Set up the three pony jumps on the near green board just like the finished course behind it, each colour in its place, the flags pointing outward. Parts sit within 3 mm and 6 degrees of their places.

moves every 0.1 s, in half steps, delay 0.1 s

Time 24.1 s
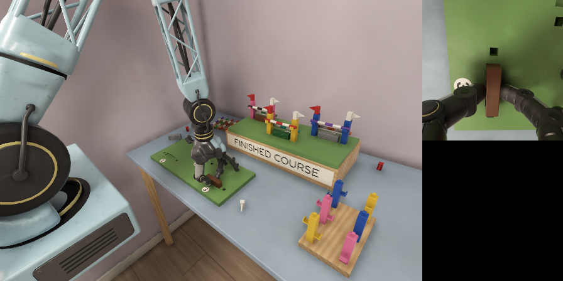C531 R487628399504600504573494568016t500480675i530596676m500519678r470596676e466446381

R499482502t500497500m500502500
R497472507500498500500t500493500i500509495m500506500r500509495
R485468529500486500500t500492500i500516491m500507500r500516491
R472468553500470500500t500495500i500521487m500505500r500521487
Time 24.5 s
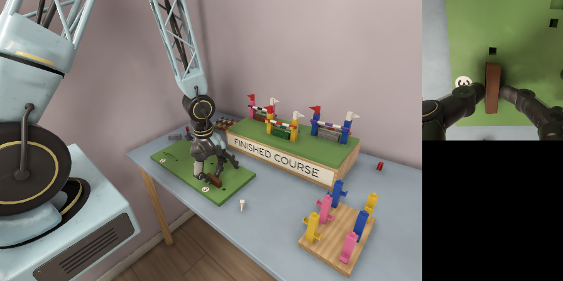C531 R487624401504600505572494569023t500476676i530599675m500522677r470599675e460442380

R462478571500450500500i500519487r500519487
R461488579500430500500i500513490r500513490
R465498574500420500500i500508493r500509493
R469500567500416500500i500505496
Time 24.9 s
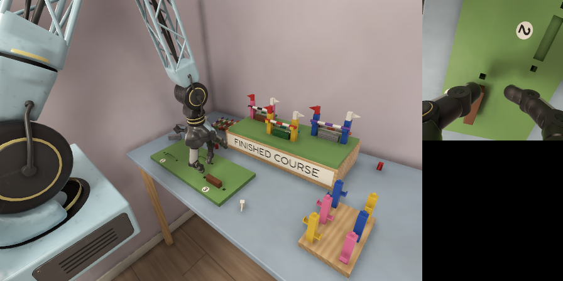C531 R479620416502600506537494593030t500473676i530621661m500525677r470621661e453442384

R468500563500416500500
R468500563500416500500r500501499
R468502563500418500500
R469500561500418500500
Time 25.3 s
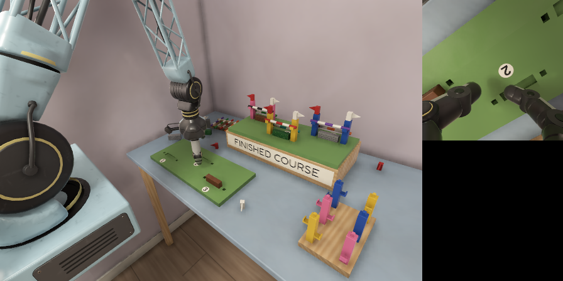C531 R472620430498600505473495596030t500473676i530625657m500525677r470623659e454444387

R471500561500418500500
R471500561502416501500
R471500561501416503500
R469500561500418500500
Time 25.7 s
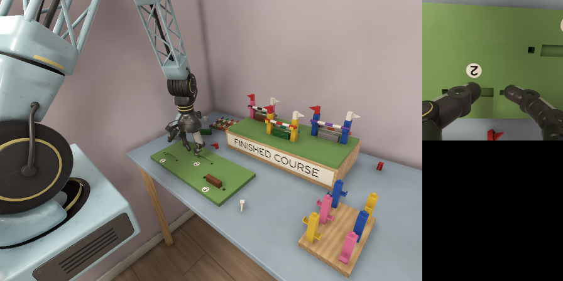C531 R465620443496600503421495561030t500473676i530624657m500525677r470623659e458448390

R468502563500418500500
R466500564502418501500
R469500561502418501500
R469500561500418500500e517532525
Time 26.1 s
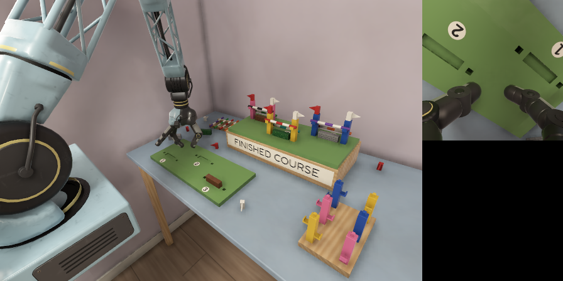C531 R458620457495600500400495503030t500473676i530624657m500525677r470623659e463455394

R469500565500416500500e515534526
R469500565502416501500
R469500561502418501500
R469502561502418501500
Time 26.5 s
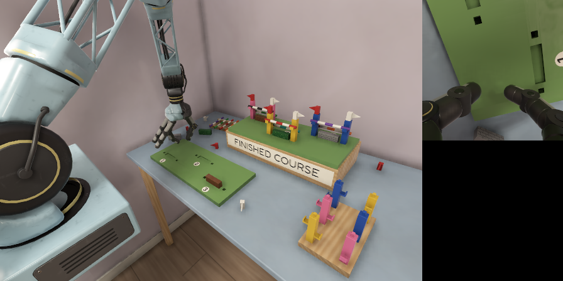C531 R451620470496600497418495443030t500473676i530624657m500525677r470623659e467463400

R467502564502418501500
R467502566503418499500
R462502571503426499500
R461502575502436501500
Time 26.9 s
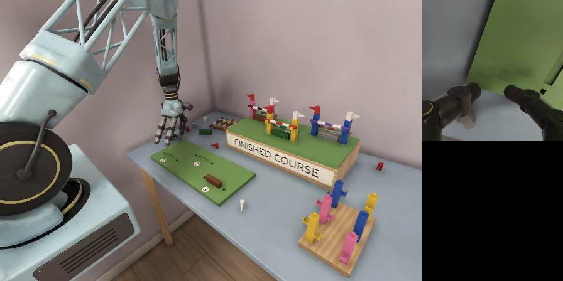C531 R444620484499600496467496406030t500473676i530624657m500525677r470623659e470474408

R465506570500456500500
R471508557501476498500
R477508538503490499500
R488506519
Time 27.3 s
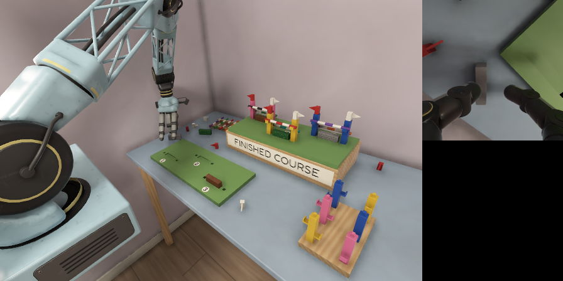C531 R437622498500600495496495400030t500473676i530624657m500525677r470623659e467483415

R497504507
hold
hold
hold
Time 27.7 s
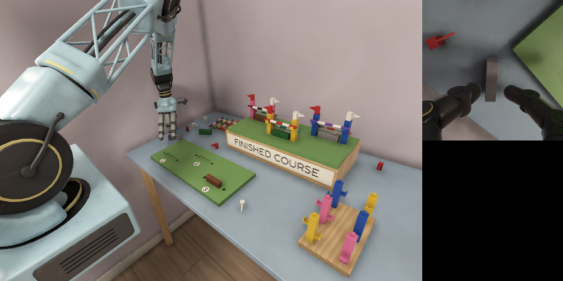C531 R436622500500600496496496400030t500473676i530624657m500525677r470623659e467483416

R500510500
R498524499500502500500
R498534499
R501534498t500501500
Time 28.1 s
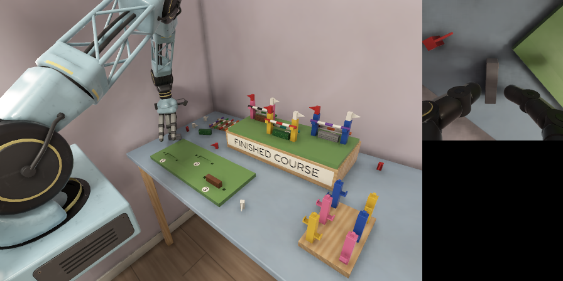C531 R436626500500600496495496400030t500473676i530624657m500525677r470623659e467486417

R501526498t500504500m500496500
R500516500t500508500m500493500
Rt500500501m500497500
Rt500505499i500499501m500492498r500500499
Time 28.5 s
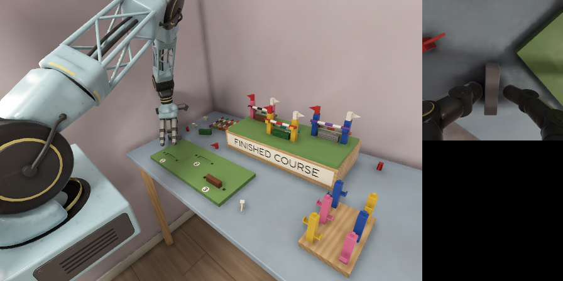C531 R436631500500600496495496400022t500477676i530624657m500521678r470623659e467488419

Rt500501500i500500499m500500501r500502498
Rt500505500m500497501
Rm500498501
Rt500503499m500495498
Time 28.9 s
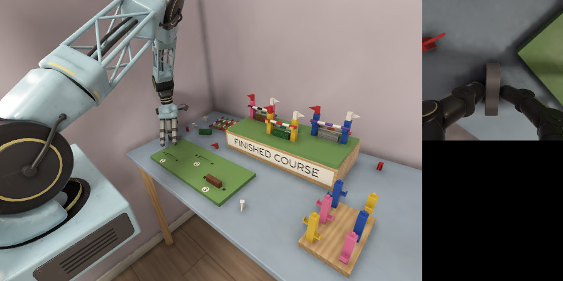C531 R436631500500600496495496400017t500479676i530621660m500519678r470621660e467488419

R501496498t500511496i500501499m500482493r500499500
R502486496t500518492i500498502m500472487r500496504
R501472487500504500500t500518492i500494504m500472487r500492506
R501466457500518500500t500519492i500493505r500493505
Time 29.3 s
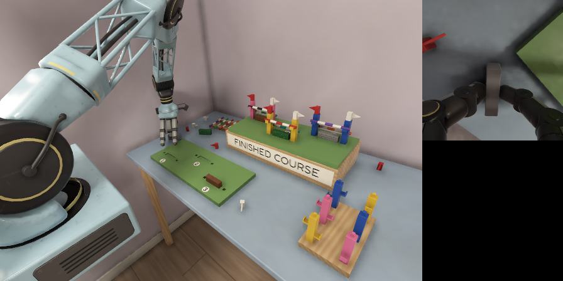C531 R436629499500600496494496400012t500481675i530617664m500516677r470618663e467485417

R504466425499534502500t500518493i500493505m500474488r500492506
R507472394499552502500i500492505r500492505
R507480374499564502500t500517493i500492505m500475488r500492505
R504486371499568502500t500516493i500493504m500475489r500496502
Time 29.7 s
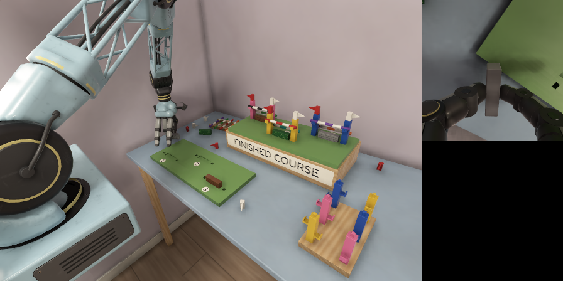C531 R437623481498600497465496406012t500481675i530608670m500516677r470608670e466468406

R505490378499564502500i500493504r500495503
R506500398499548502500i500494503m500476489r500495503
R504508421497532501500e479466478
R504516451497516501500t500515494i500496502
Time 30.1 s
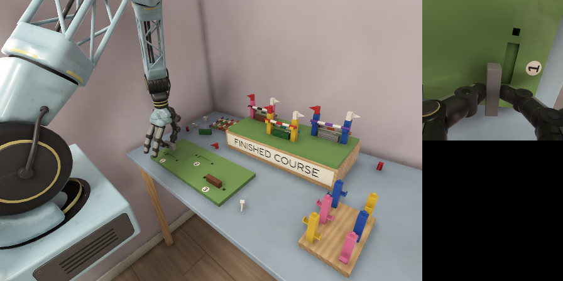C531 R438621457496600499430497429012t500481675i530600674m500516677r470602673e461456397

R501518477i500496502m500477490r500498501
R501514492
R501504498498500499500
Ri500498500r500499500
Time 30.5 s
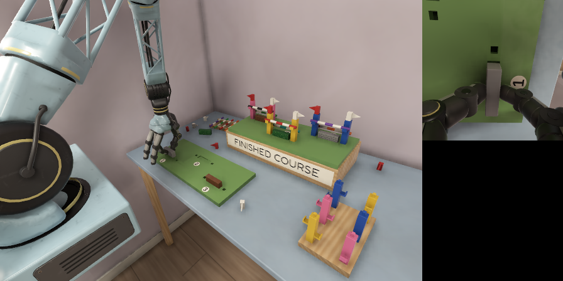C531 R438625453496600498427496432012t500481675i530597676m500516677r470600675e460456398

hold
hold
R497504501496500498500r500497501
R497506503495498496500
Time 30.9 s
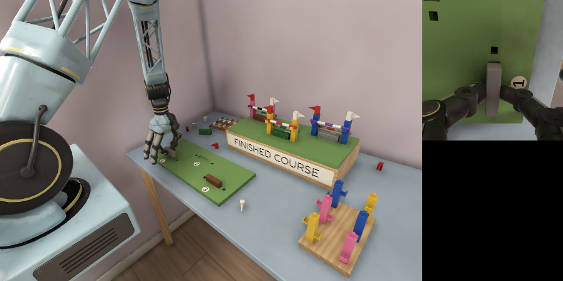C531 R438624452496600498427496432012t500481675i530595676m500516677r470599675e460456398

R495508502495498496500
R496508500495500496500r500498501
R498508499497500497500
R500508500
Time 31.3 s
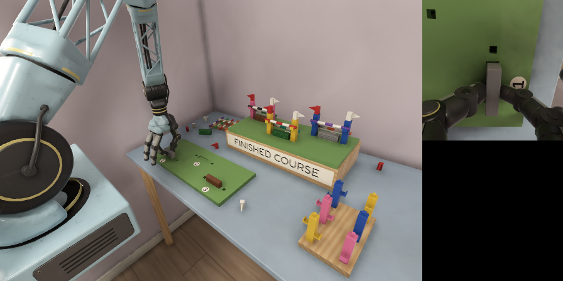C531 R437626453499600494427495432012t500481675i530595676m500516677r470596676e457458401

R500506500
R499504502501500503500
R500506500506500507500
R503508499509500508500
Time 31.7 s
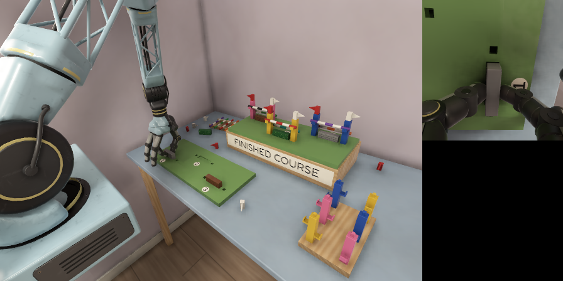C531 R437628453499600495427495432012t500481675i530595676m500516677r470595676e459459401

hold
R500502500
hold
hold
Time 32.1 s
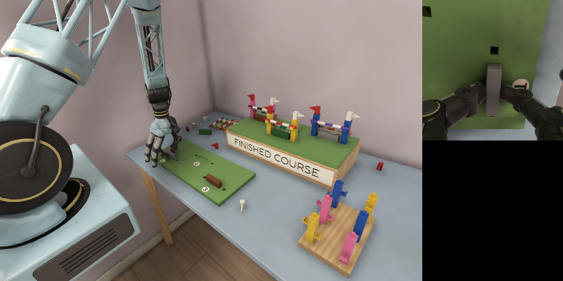C531 R438628453496600498427495431013t500481675i530595676m500517677r470595676e461459400

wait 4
R497502501t500508497m500487495
Rt500501500m500499500
Rt500499500m500501500
hold
R500500500t500499500
R500494500t500499500m500500499
R501482498t500495500i500502499m500504500r500502499
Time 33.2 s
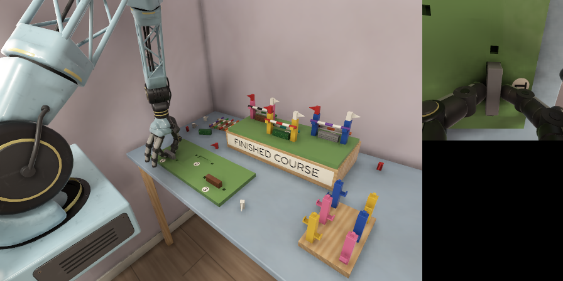C531 R437628453496600498427495431016t500480675i530595676m500519678r470595676e460458400

R503472499t500492500i500514493m500507500r500515492
R509466510500498500500i500517491r500519489
R521468527498496499500t500496500i500521488r500519488
R540478553498490499500i500517488r500516489
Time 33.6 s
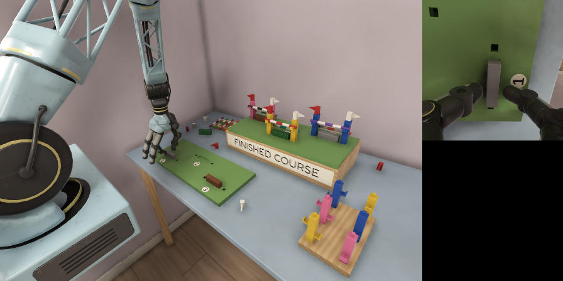C531 R439622455496600498428496431029t500473676i530608669m500525678r470609669e462456396

R558490578500482500500i500513490r500512491
R572498595500474500500r500508493
R577500599500470500500
R577502604501468498500i500505496r500503497
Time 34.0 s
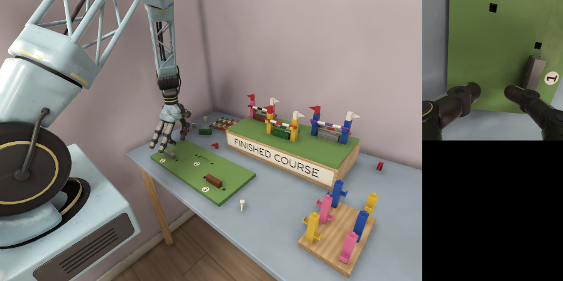C531 R452620472496600496440495420030t500472676i530621660m500526678r470621660e474467399

R577504604501468498500i500504496
R576504601501470498500i500503497r500505496
R572504595503474499500r500505496
R560504578503482497500
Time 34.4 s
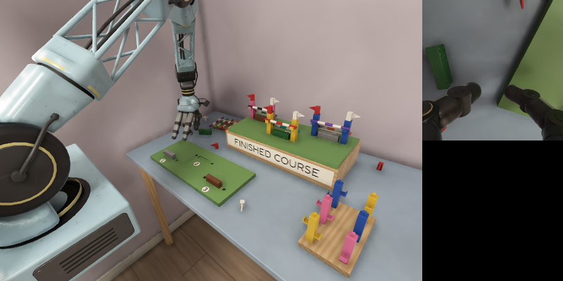C531 R468620494497600495460494409030t500472676i530624657m500526678r470622659e482483406

R546504559503490497500
R526508535
R511512516
R500508504
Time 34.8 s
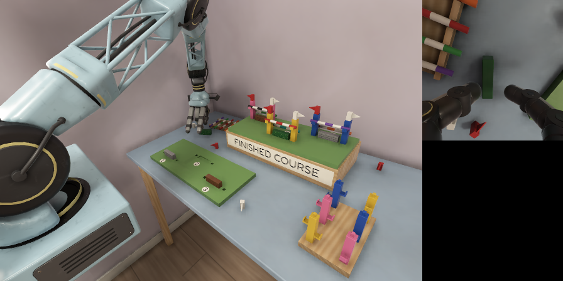C531 R477622504498600496466495406030t500472676i530625657m500526678r470623658e483491410

R497502501
hold
hold
R500510500500498500500
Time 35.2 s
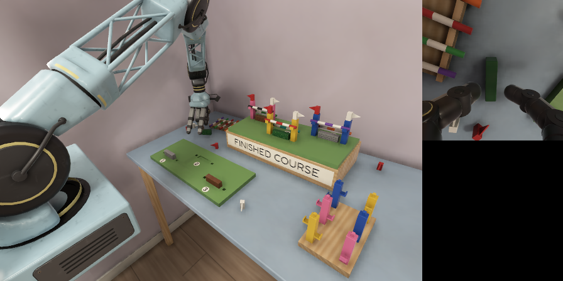C531 R477623505499600496466496406030t500472676i530625657m500526678r470623658e483491410

R500522500500496500500
R500534500500496500500
R500534500t500501500m500499500r500501499
R500526500t500505500m500496500
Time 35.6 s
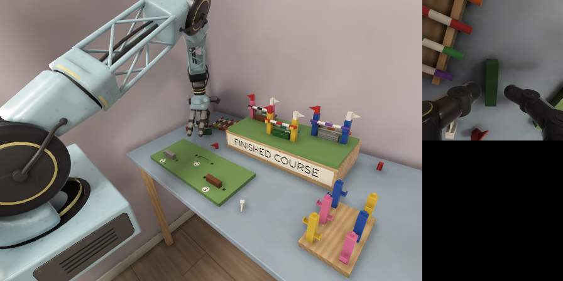C531 R477628505499600496468496405030t500472676i530625657m500526678r470623658e483495412

R502514501t500508500m500492500
R502504501t500501500m500499500
Rt500506498i500497503m500491497r500500499
R500500500t500501500i500500501m500499500r500502498
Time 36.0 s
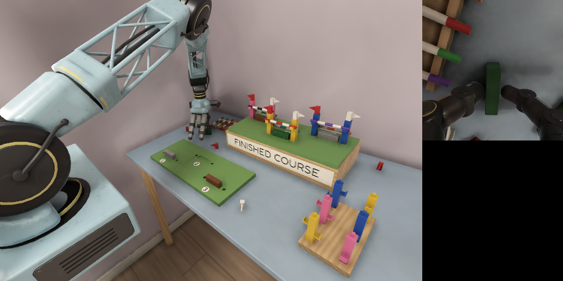C531 R477631505499600496468496405021t500477676i530625657m500521678r470622659e483496413

Rt500504501m500497501
Rt500500501m500500501
R501500498t500508497i500498502m500486495r500501499
Rt500516492i500494505m500474487r500497502
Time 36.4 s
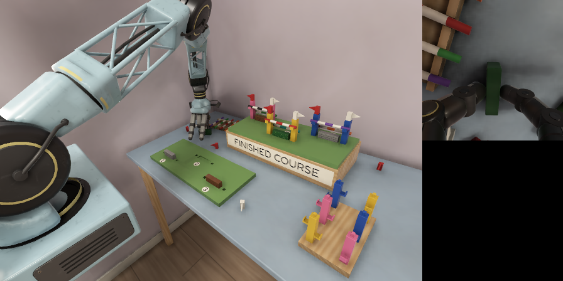C531 R477631505499600496468496405017t500479676i530624658m500519678r470621660e483496413

Rt500519491i500491508m500471485r500493505
Rt500521491i500491507m500470485r500493506
Ri500492506r500495503
Ri500493505r500498501
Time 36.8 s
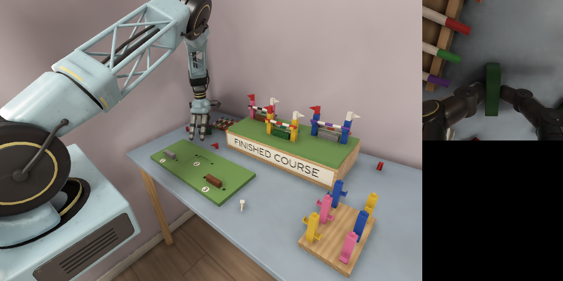C531 R477631505499600496468496405012t500481674i530614666m500516676r470611668e483496412

Rr500497502
Rr500493504
hold
R501492498
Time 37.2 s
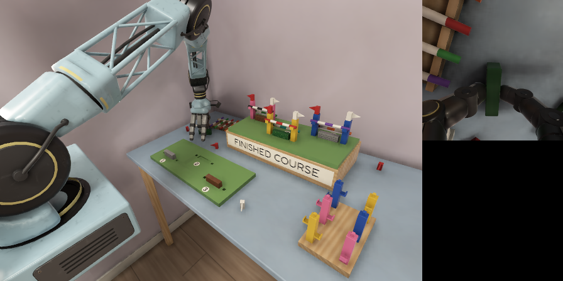C531 R477631505499600496468496405012t500482674i530606671m500516676r470606671e483496412

R501480498i500502499r500496502
R501468483500502500500r500496502
R501460459500506500500
R501462428498512499500r500496502
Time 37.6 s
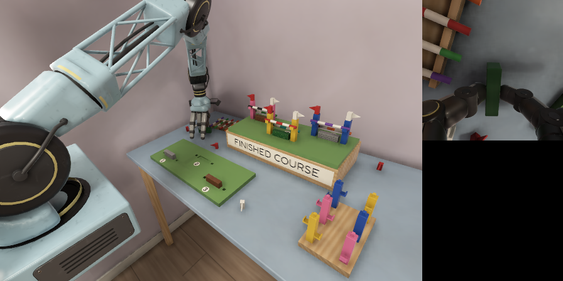C531 R477626502499600496467496406012t500482675i530607671m500516676r470600674e484489409

R500472400498522499500
R498486384498528499500
R499492377500530500500
R499496377499530502500r500498500
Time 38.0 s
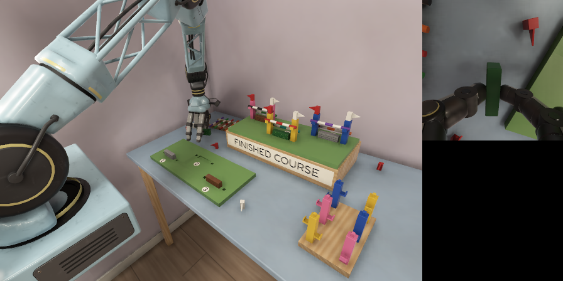C531 R477621481499600497452497412012t500482674i530608670m500516676r470597675e484472396

R500498376497532501500
R499500382497530501500
R499500388497526501500r500499501e484450458
R500506404497520501500
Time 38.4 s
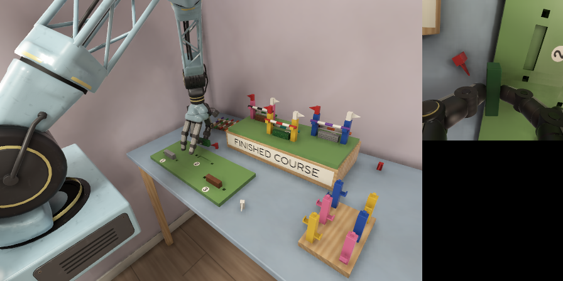C531 R477621455499600497433497426012t500482674i530608670m500516676r470595676e482459385

R498514425497512501500
R499520452
R500518476497502501500
R500514491
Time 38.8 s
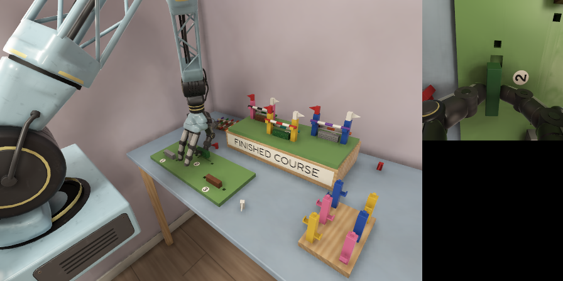C531 R477624441498600497428496431012t500482674i530608670m500516676r470595677e481457382

R499506497498500499500
hold
hold
hold
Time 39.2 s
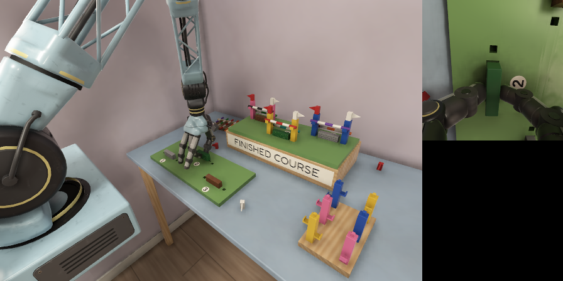C531 R477625440498600496427496432012t500482674i530608670m500516676r470595677e481457383

R500502500496500498500
R499504502492500494500
R499506502490500493500
R499508502
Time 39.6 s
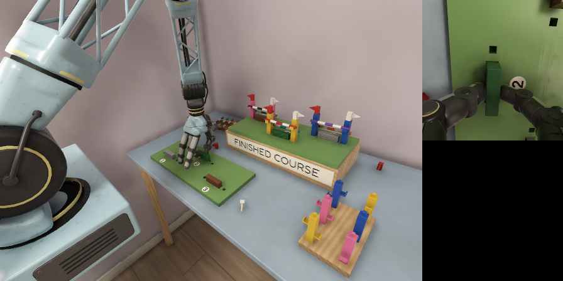C531 R477626440501600492427495432012t500482674i530608670m500516676r470595677e479458387

R500506500
R497504501
R497504501505500502500
R502508496509500508500
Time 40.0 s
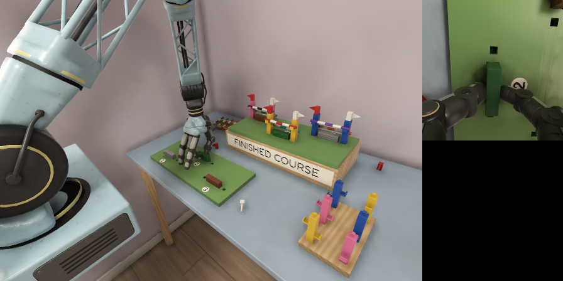C531 R476627440501600491427495432012t500482674i530608670m500516676r470595677e479459387

R504506495509500508500
hold
R500500500
R500500500
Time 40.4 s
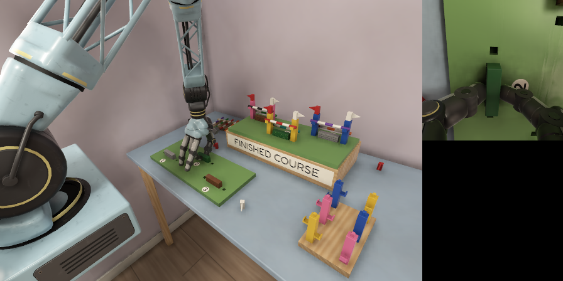C531 R477628440497600496427495432012t500482674i530608670m500516676r470595677e482459384

hold
R500500500t500510496m500484494
Rt500499500m500499500
R500502500m500501500
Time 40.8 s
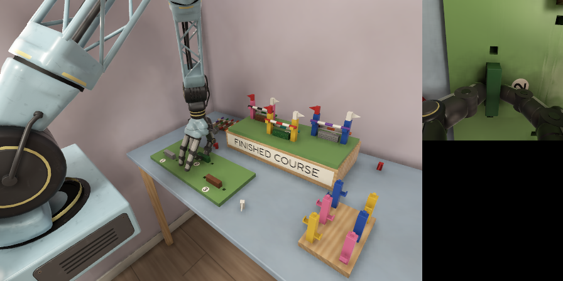C531 R477628440497600496427495432012t500481675i530608670m500517677r470595677e482459385

hold
R500500500t500499500
R500496500m500500499
R500486500t500495500i500501499m500504500r500502499
